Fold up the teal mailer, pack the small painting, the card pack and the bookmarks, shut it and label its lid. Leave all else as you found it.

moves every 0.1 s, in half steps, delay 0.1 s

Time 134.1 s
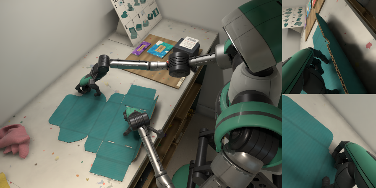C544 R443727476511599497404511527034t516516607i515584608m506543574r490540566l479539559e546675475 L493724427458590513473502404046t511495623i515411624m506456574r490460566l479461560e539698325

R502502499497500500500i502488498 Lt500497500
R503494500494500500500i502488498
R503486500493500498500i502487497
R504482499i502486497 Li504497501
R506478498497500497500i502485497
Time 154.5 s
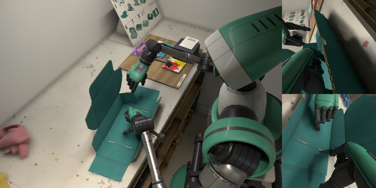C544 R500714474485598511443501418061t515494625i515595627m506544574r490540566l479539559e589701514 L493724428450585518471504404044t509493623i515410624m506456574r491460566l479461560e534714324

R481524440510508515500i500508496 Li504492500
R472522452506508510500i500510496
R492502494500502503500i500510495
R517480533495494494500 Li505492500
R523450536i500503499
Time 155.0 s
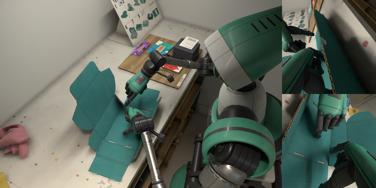C544 R499715465478596517440500420066t515494625i515606622m506544574r490540566l479539559e590704512 L494724428450585518471504404044t508493623i515410624m506456574r491460566l479461560e534714324

R514430520496498495500i500500501
R509426513493504495500i500497503
R507438515488510492500i500494503
R502464517482516489500i500494502
R498490520477522485500i500496501
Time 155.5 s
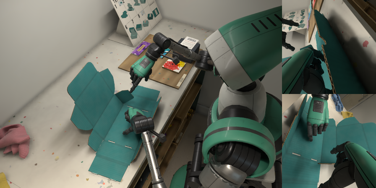C544 R503698468482598511436497423064t515494625i515602625m506544574r490540566l479539559e587699515 L494724428450585518471504404044t508493623i515410624m506456574r491460566l479461560e534714324

R498500520474524485500
R498502520474524485500
R497502518474524485500
R498504520474526485500 Lt506499501
R500504518474526485500 Li505493500
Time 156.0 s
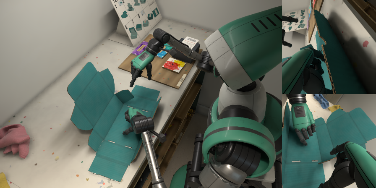C544 R505697472495599489420489441063t515494625i515600625m506544574r490540566l479539559e589700514 L494724428450585518471504404044t508493623i515410624m506456574r491460566l479461560e534714324

R498502520474524485500e513516491 Lt506499500
R498502520474524485500
R500504518474524485500
R500504518474524485500
R500504518474524485500
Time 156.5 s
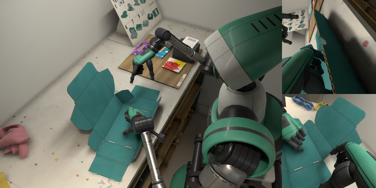C544 R506697475502594465407489465063t515494625i515600625m506544574r490540566l479539559e594704512 L493724428450585519471504404045t508493623i515410624m506456574r491460566l479461560e534714324

R500504518474524485500
R501506520474524485500 Lt506498501
R501506520476524484500
R500506518476524484500 Lt507498501
R490510513476526484500
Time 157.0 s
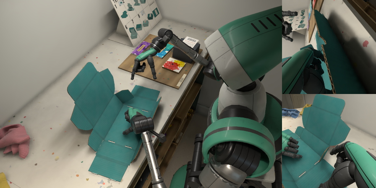C544 R508697479502580441400497492063t515494625i515600625m506544574r490540566l479539559e600708509 L493724428450585519471504404045t508493623i515410624m506456574r491460566l479461560e534714324

R481516508480526483500 Lt507497501
R471520503483526480500
R463524500483528477500
R459526498483528477500
R459526498485528479500
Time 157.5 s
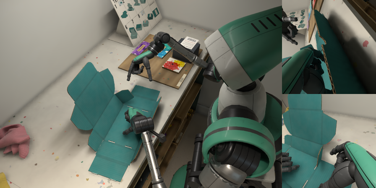C544 R502701479499569428402514514063t515494625i515600625m506544574r490540566l479539559e599709508 L493724428450585519471504404044t508493623i515410624m506456574r491460566l479461560e534714324

R462524498485528479500
R465524499486526480500 Li506494500
R476516500491516489500
Lt508496501
hold
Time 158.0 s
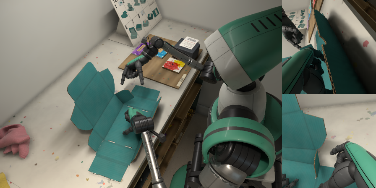C544 R494705478494561421410530531063t515494625i515600625m506544574r490540566l479539559e594710506 L493724428450585518471504404045t508493623i515410624m506456574r491460566l479461560e534714324

hold
hold
R485526476493508495500t500497499i500503499 Li505495501
R476544450488514492500t500494498i500506498
R479542442488514495500
R483532446490512498500
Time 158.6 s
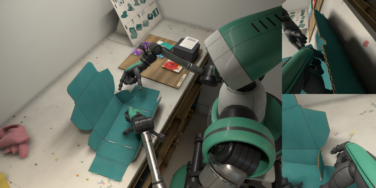C544 R492710471490557418413535535069t515490624i515604624m506544574r490540566l479539559e594713503 L493724428450585519471504404045t509493623i515410624m506456574r491460566l479461560e534714324

R487524451496510501500i500501500e504524468
R492516454500506506500
R504512462505504512500
R517514470511504516500
R522514476518504521500i501497501
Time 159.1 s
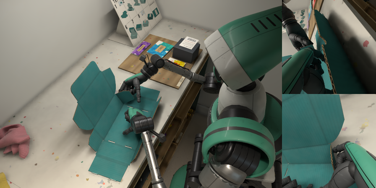C544 R491715459481556419414529541074t515488623i514609622m506544574r490540566l479539559e597719495 L493724428450585519471504404045t509493623i515411624m506456574r491460566l479461560e534714324

R521514482519502526500i501495502
R514518488519500528500
R505522493519498528500i502493503 Lt508495502
R499524496518498527500i502492503
R499524496518498527500i502491503
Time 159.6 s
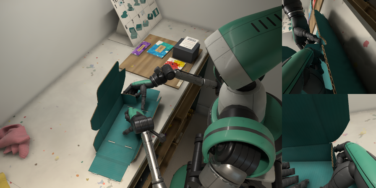C544 R494718456463563432411498546074t515488623i514610622m506544574r490540566l479539559e611720491 L493724428450585518471504404044t509493624i515411624m506456574r491460566l479461560e534714324

R498528494518498530500i502491503 Lt508495501
R498530494516498531500i502492503 Lt508495500
R496532495515498530500i502492503 Lt508496500
R496536495515498527500 Lt507496500
R495536494513498518500
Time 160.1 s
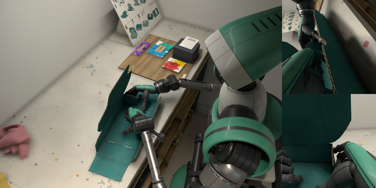C544 R494722457445559441417465543071t532488622i515603624m506544574r490540566l479539559e623719488 L493724428450585518471504404045t509493623i515411624m506456574r491460566l479461560e534714324

Rt485500500
Rt479499500i502496501
Rt475498500i502495501
Rt473498500i503494502
Rt471498499i503493502
Rt470498498i503492503m501499500 Lt507495500
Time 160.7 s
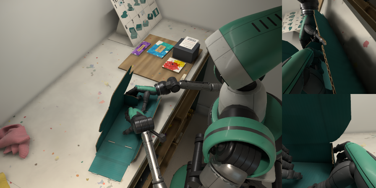C544 R495722457444558440417463542070t535489622i515604624m506544574r490540566l479539559e623719489 L494724428450585519471504404045t509493623i515411624m506456574r491460566l479461560e534714324

Rt467499498i503490503 Li505493500
Rt465499497i503489503
Rt464500497i503488503
Rt465501497 L494510502t507501503i505488501
Rt466501497i504489503 L494466502t507505503i506484500
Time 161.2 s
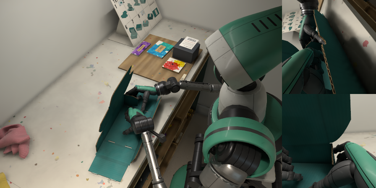C544 R494722457444557441418464544070t533488623i514602624m507543574r490540566l479539559e624719487 L493724427450585518471504404044t509492623i515410624m506456574r491460566l479461560e533714325

Rt467501497m499500500 L494422500t509509502i506483498
L495394497t504514499i498494498
Rt468502498 L488406476497498490500t500513498i495500500
Rt469502498 L470436447496494477500t498510498
Rt471502499 L456462421494490468500
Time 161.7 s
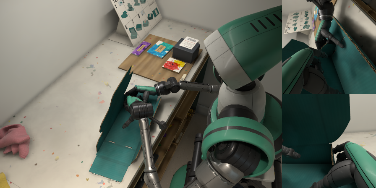C544 R494722457443557440418464544070t533487622i516601625m506543574r490540566l479539559e624720487 L492703424455588515472502404069t517509624i517392623m506456574r491460566l479461560e522706329

Rt472502499 L453476408493490464500e491478474
Rt473502499 L452482404493490461500i499501500
Rt474502499 L452484404493490461500
Rt474502499 L452486404493490464500
Rt471503499 L453488406493490464500e488462468
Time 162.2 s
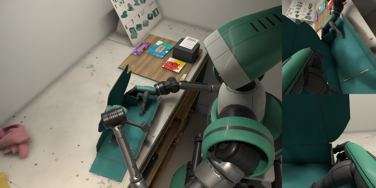C544 R494722457444557441418464544070t535487622i516601625m506543574r490540566l479539559e624720487 L481696399486599506482504402071t516512623i515395624m506456574r491460566l479461560e520700321

Rt472503500 L453488408492488462500e487442454
L453490408492488462500e487428445
Rt477503500 L442504429495488467500e482442470
L423530469496488474500e472472516
Rt477503500i501490502 L412550505499488480500
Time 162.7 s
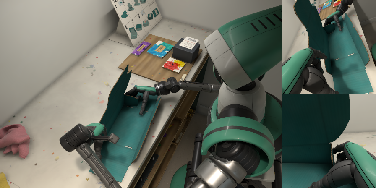C544 R494722457444557441418464543070t535487622i516601625m506543574r490540566l479539559e624719487 L470694379515599501492502400071t516512623i515394623m506456574r491460566l479461560e516687313

Rt478503500 L409560526498488486500
Rt477504501 L431550527498490491500
Rt478505501 L468526515
Ri500492502
hold
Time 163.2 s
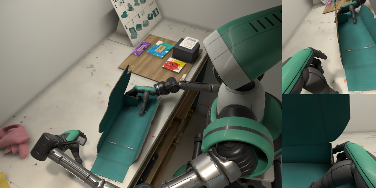C544 R494722456444558441417463543070t536487621i516600625m506543574r490540566l479539559e624719488 L452705382528596501502501400071t516512623i515394623m506456574r491460566l479461560e508684326

hold
hold
L496504501
L494506502
L493506504
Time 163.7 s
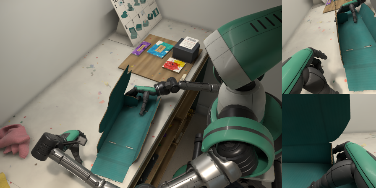C544 R494722456444558441417463542070t536488621i516601625m506543574r490540566l479539559e624719488 L452705382527596501501501400071t516512623i515394623m506456574r491460566l479461560e508685326

hold
hold
Ri500490502
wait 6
Ri501491502
L503510503
L522542510
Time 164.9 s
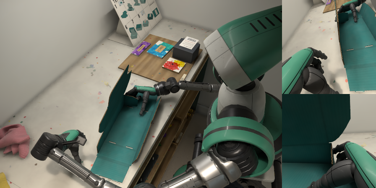C544 R494722456444558441417463542069t536488621i515600625m506543574r490540566l479539559e624719488 L452706383527596501501501400071t516512623i515394623m506456574r491460566l479461560e508685327

L544568515500500503500
L559552505501502510500
L564522495500504518500
L564510498501506528500
L560510509500508534500
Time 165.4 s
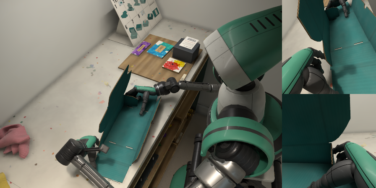C544 R494722456444558441417463542069t537488621i515600625m506543574r490540566l479539559e624719488 L466716384516599501499501400071t516512623i515394623m506456574r491460566l479461560e518693316

L551510520500508534500
L542510527500506534500
L537514540500504534500i502500500
L534516552500500531500i502499500
L525518560502494524500
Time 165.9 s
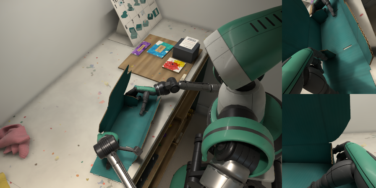C544 R494722456444558441417463542069t537488621i515600625m506543574r490540566l479539559e623719488 L478720393479598501495500400070t516512623i515397624m506456574r491460566l479461560e531697305

L511518565503492516500i502496499
L487512564501492510500
R497526497 L474504549
L490500501500500500500i499499499
Ri502490503 L510494457500504494500i499501500
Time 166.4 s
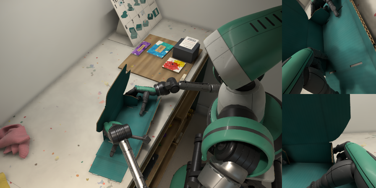C544 R494723456444558441417463543069t537488621i515601625m506543574r490540566l479539559e624719487 L478722404471596501500501400071t516512623i517394624m506456574r491460566l479461559e528701312

L517476443501506492500i499502500
L516456454i499503501
L511434472500502497500
L508424482502498496500i499498500
L516440489510488497500
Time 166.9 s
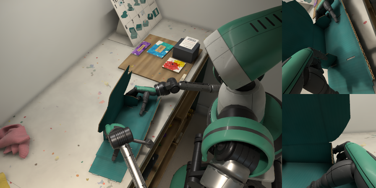C544 R494722456443557441418463543069t537488621i515602625m506543574r490540566l479539559e624720487 L482708394475597502498502400070t516512623i515397624m506456574r491460566l479461560e529694303

L526466494519478497500
L532482494523472496500
L532488494525472495500
L531492497525472495500
L529494497521474497500
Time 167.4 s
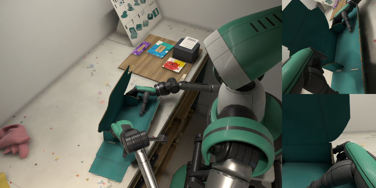C544 R494723456443557441418463543069t537488621i515602625m506543574r490540566l479539559e624720487 L490701393476596517522522405071t516512623i515395624m506456574r491460566l479461560e541692293

L516498497513484500500
hold
hold
hold
hold
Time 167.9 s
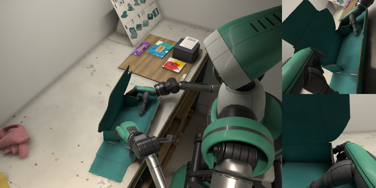C544 R494723456443557441418463543069t537488621i515602625m506543574r490540566l479539559e624720487 L493701393475595520529527408071t516512623i515395624m506456574r491460566l479461560e546692292

hold
L499500498
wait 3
R497526497
Re503494495 L497504500e504492499
Re503488495 Le507488499
Re505482496 Le511486501
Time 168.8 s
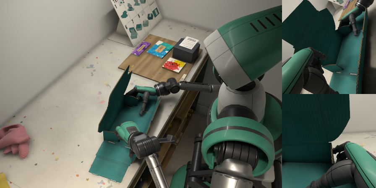C544 R494723456443557441418463543069t538488621i515602625m506543574r490540566l479539559e624719487 L493701393475595520529527408071t516512623i515395624m506456574r491460566l479461560e547692291

R497528497e503478497 L498502501502500499500e513486502
Re503474497 Le514480501
Re503468497 Le517478501
Re503464497 L497504500e518476503
Re502462499 Le520472504
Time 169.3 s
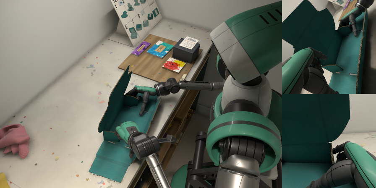C544 R494723456443557441418463543069t538488621i515601625m506543574r490540566l479539559e625712487 L493701393475595521529528408071t516512623i515395624m506456574r491460566l479461560e550687291

Re499460498 Le520470504
Re497458500 Le520470504
R499528496e496458498 Le518470506
Re494458500 Le518470506
Re493458501 Le517470504
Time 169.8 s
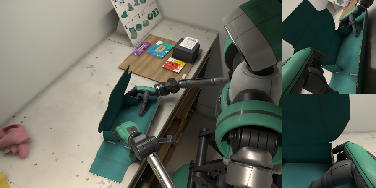C544 R494722456443557441418463543070t538488621i515601625m506543574r490540566l479539559e624701488 L493701393475595521529528408071t516512623i515395624m506456574r491460566l479461560e555679292

Re492460499 Le515470505
Re490462498 Le515470505
Re489462496 L497500500e514470507
Re487462498 Le514470507
Re485462497 Le512470508
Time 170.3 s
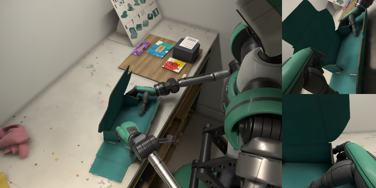C544 R494723456443557441418463543070t538488621i515601625m506543574r490540566l479539559e622689489 L493701393475595521529528408071t516512623i515395624m506456574r491460566l479461560e560671294

R500526497e485464497 Le512472508
Re486470493 L497500500e511476507
Re488478492 Le507482505
Re489486491 Le505486503
R500524497 L497500500
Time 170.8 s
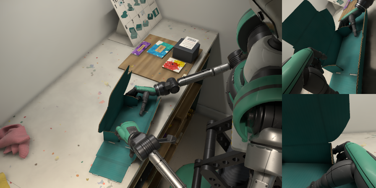C544 R494723456443557441418463543070t538487621i515600625m506543574r490540566l479539559e618678490 L493701393475595521529528408071t516512623i515395624m506456574r491460566l479461560e563663296

Re494496490 Le501492502
hold
hold
hold
Ri501492502
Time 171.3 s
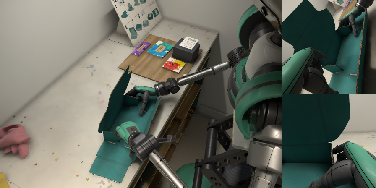C544 R494723456443557441418463543070t538487621i515600625m506543574r490540566l479539559e618677490 L493701393475595521529528408071t516512623i515395624m506456574r491460566l479461560e563662296

hold
hold
L509498498507490499500
Ri502492502 L523494496517478498500
L531494497523472496500
Ri501493502 L531492497525472495500
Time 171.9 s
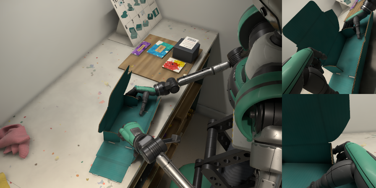C544 R494723456443557441418463543070t538487621i515600625m506543574r490540566l479539559e618677490 L498700392474592527542537417071t516512623i515395624m506456574r491460566l479461560e572663294

L527498498524472498500i500499500
L521510500521472497500
Ri502492502 L503532503514480498500
Ri502493502 L481554508507492499500
Ri502494501 L468564512
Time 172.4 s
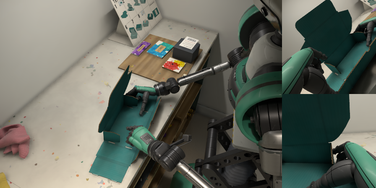C544 R494723456443557441418463543070t538488621i515601625m506543574r490540566l479539559e618677490 L501703393469588537557548433071t516512623i515396624m506456574r491460566l479461560e588669299

L465562511
L465538517500510500500
R500524497 L464506523500522500500
L467488523500530500500e386448466
Ri501494502 L473488521499534498500t499500500e390440473
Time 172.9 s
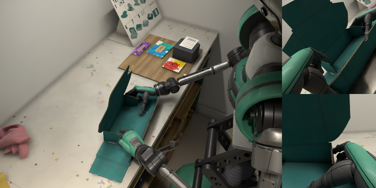C544 R494723456444558441417464543069t538488621i515600625m506543574r490540566l479539559e618676491 L493713399475588541547548426072t516513623i515396624m506456574r491460566l479461560e567666298

Ri501493502 L479490521499536498500e420462495
L482490526500538500500e449496520
Ri502492502 L490488535502538499500
Ri502491502 L494488539502540499500
L501492541500540500500t499497501
